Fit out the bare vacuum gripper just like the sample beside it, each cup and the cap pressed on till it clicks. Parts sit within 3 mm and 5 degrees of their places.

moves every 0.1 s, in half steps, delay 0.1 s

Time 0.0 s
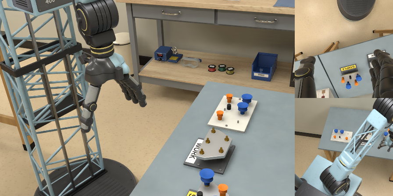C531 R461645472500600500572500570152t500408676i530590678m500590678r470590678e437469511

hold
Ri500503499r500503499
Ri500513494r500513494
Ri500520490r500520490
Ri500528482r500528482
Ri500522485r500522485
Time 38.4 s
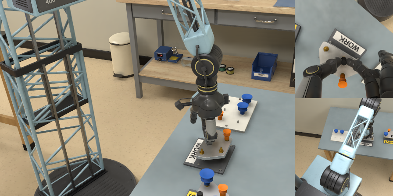C531 R533694500501600502493498600011t500482675i530600674m500516678r470600674e488519515

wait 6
Rt500507497m500489496
Rt500501500m500499500
Rt500499500m500501500
R500500500
Rt500499499m500500499
Rt500499500m500501500
Rt500495500i500502499m500505500r500502499
Rt500492500i500513492m500508500r500513492
Ri500518488r500518488
Rt500496500i500517488m500504500r500517488
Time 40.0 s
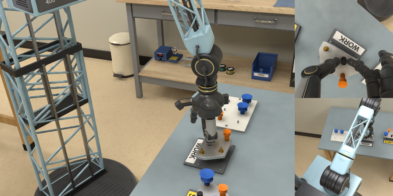C531 R533694500501600502493498600021t500477675i530603673m500521678r470603673e488519515

Rt500499500i500511492m500501500r500511492
Ri500508493r500508493
Ri500505495r500505495
Ri500504496r500504496
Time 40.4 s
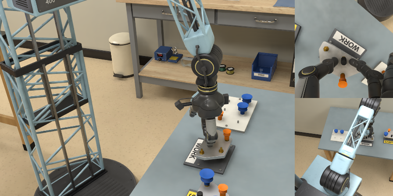C531 R533694500501600502493498600029t500473675i530621660m500525678r470621660e488519515

Ri500503497r500503497
Ri500503497r500503497
hold
R500496500t500496500i500503497m500504500r500503497
R498490501i500506494r500506494
R500482500
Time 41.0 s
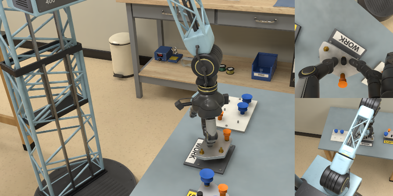C531 R533694500501600502493498600031t500472675i530618663m500526678r470618663e488518515

R500474500
R502466504
R503462510
R509466525
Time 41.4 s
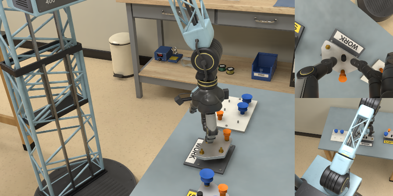C531 R533689500501600502493498600036t500469676i530619662m500529678r470619662e486514515

R515482544
R524494560498500501500
R528498572
R528500576
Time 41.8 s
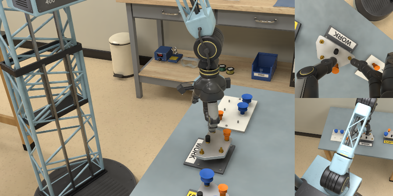C531 R537684511501600501493499600036t500469676i530619662m500529678r470619662e492508525

R525504575499500503500
R525506575
R529508578
R528508576
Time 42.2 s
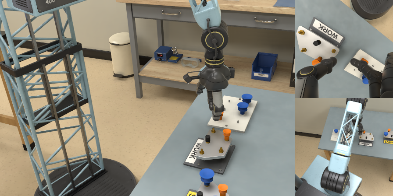C531 R543685527500600501493499600036t500469676i530619662m500529678r470619662e500508537

R526508572498498501500
R525510566
R523514563
R517522548
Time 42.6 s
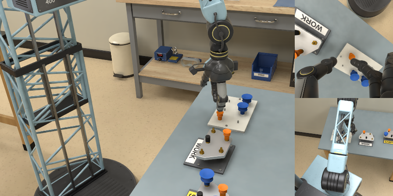C531 R548687543499600500492500600037t500469676i530619662m500529678r470619662e507510549

R509532529e523528531
R504538511e519532519
R502536504e514530508
R502526499e508522502
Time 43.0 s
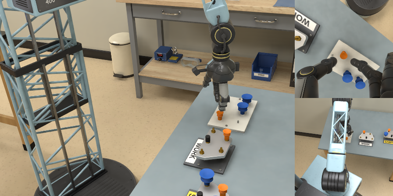C531 R550693548499600500492500600037t500469676i530619662m500529678r470619662e510515554

R500518500e504514498
Re501506497
R500502500
R500500500
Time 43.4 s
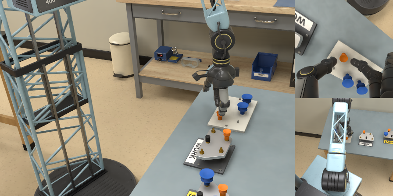C531 R551698548499600500492500600037t500469676i530619662m500529678r470619662e512519553

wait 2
R500500500m500499500
R500502500t500504499i500505496m500493498r500505496
R500506500t500501500i500506495m500499500r500506495
R499510498t500503500m500496499
R499510498t500507498i500500499m500490497r500500499
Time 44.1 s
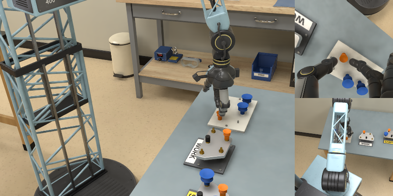C531 R551699548499600500492500600032t500471675i530622659m500525677r470622659e512520553

R500510500t500500501i500501498m500502501r500501498
R500512500t500499501
R498512501m500507502
R498510501i500501499r500501499
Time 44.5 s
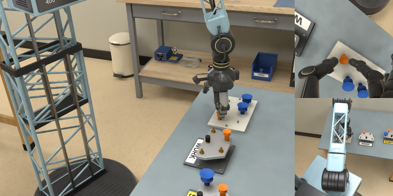C531 R551702548499600500492500600031t500472676i530624657m500526678r470624657e513523553

R498510501i500500501r500500501
R498510501i500500501r500500501
R500512500i500501500r500501500
R500508500
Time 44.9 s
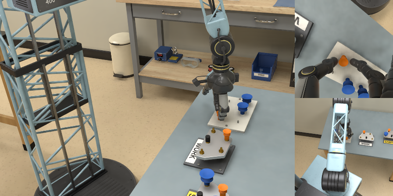C531 R551704548499600500492500600032t500471676i530625657m500527678r470625657e513525553

R498504501
R500502500i500499500r500499500
hold
Ri500501499r500501499
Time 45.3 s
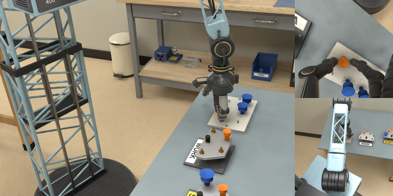C531 R550705548499600500492500600032t500471676i530623658m500527678r470623658e513526553

Ri500503497r500503497
Rt500502500m500499500
Rt500505500i500503497m500496500r500503497
Rm500495500
Rt500505500
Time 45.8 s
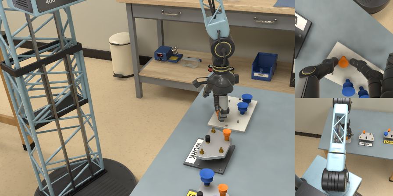C531 R551705548499600500492500600028t500474676i530621660m500525678r470621660e513526553

Rt500505500m500495500
Rt500505500m500495500
Rt500505500
Rt500505498i500503497m500493497r500503497
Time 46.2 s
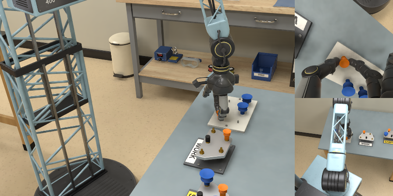C531 R551705548500600500492500600020t500478676i530621660m500521678r470621660e513526553

Rt500510495i500499501m500484493r500499501
Rt500516493i500495504m500475489r500495504
Ri500493506r500493506
Ri500492506r500492506
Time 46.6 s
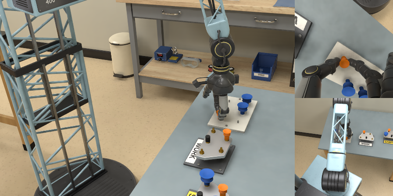C531 R551705548499600500492500600017t500480675i530618663m500520677r470618663e513526553

Ri500492506r500492506
Ri500493505r500493504
hold
hold
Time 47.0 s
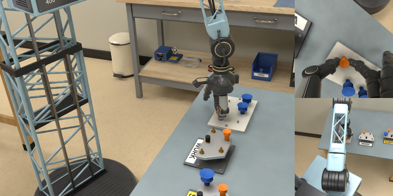C531 R551705548499600500492500600017t500480675i530609670m500520677r470608670e513526553

R497496499r500493504
R497492499r500492505
R499484498
R500478500
